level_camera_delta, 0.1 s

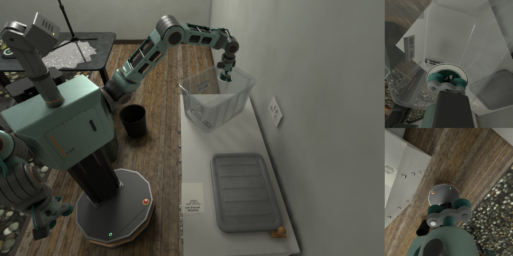R -344 603 202, 0 100 0, -67 0 -74, 40. L 196 727 999, 0 100 -1, 63 0 -77, 0. Camera 1853, 2 76 65, 100 -2 0

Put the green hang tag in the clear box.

R500500500 L508506533501500499500
